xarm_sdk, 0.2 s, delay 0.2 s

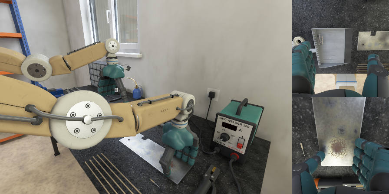R 677 -349 30, 2 -1 -100, 100 1 2, 83, tips 0 -59 180, 43 51 184, 14 51 184, -14 51 184, -43 51 184. L 674 69 213, 0 0 -100, 0 -100 0, 156, tips 0 97 180, 43 -93 183, 14 -93 183, -14 -93 183, -43 -93 183. Camera 275 -569 474, 67 66 -34, 70 -71 1
right.set_servo_cartesian([676.8, -349.4, 29.6, 179.1, 0.5, 90.4])
right.set_gripper_position(453)
right.move_thumb(0.0, -58.6, 179.8)
right.move_index(42.7, 50.5, 183.6)
right.move_middle(14.2, 50.5, 183.6)
right.move_ring(-14.2, 50.5, 183.6)
right.move_little(-42.7, 50.5, 183.6)
left.set_servo_cartesian([673.7, 69.1, 212.5, -179.9, 0.1, 0.2])
left.set_gripper_position(850)
left.move_thumb(0.0, 96.6, 180.2)
left.move_index(42.7, -93.4, 183.4)
left.move_middle(14.2, -93.4, 183.4)
left.move_ring(-14.2, -93.4, 183.4)
left.move_little(-42.7, -93.4, 183.4)

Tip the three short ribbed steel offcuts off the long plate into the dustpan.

right.set_servo_cartesian([676.5, -349.9, 26.8, 179.4, -0.6, 89.9])
right.set_gripper_position(372)
right.move_thumb(0.0, -36.1, 177.9)
right.move_index(42.7, 42.0, 182.7)
right.move_middle(14.2, 42.0, 182.7)
right.move_ring(-14.2, 42.0, 182.7)
right.move_little(-42.7, 42.0, 182.7)
left.set_servo_cartesian([673.1, 69.5, 212.9, -179.9, 0.2, 0.2])
